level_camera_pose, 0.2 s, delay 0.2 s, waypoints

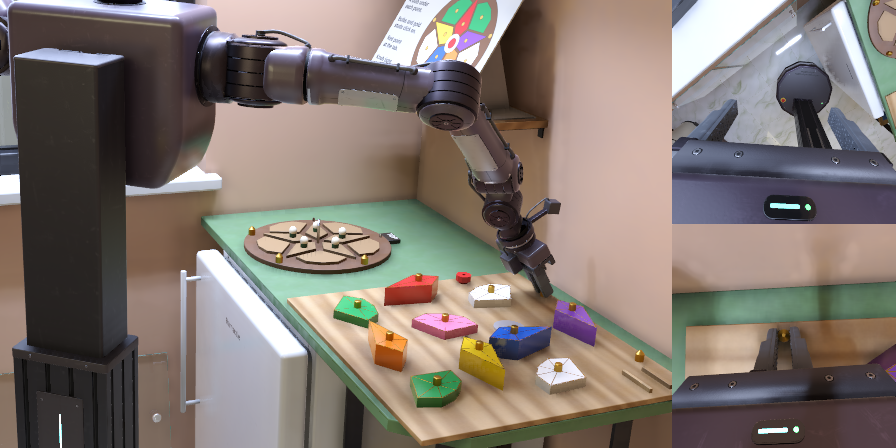R 435 727 1846, 49 84 23, 43 0 -90, 14. L -458 339 2001, 0 100 0, 96 0 -27, 110. Base. Camera 755, 2 32 95, 100 -5 0
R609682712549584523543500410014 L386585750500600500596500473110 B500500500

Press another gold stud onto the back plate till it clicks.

R606677712549584522542499409000 L385585750500600500596500473110 B500500501
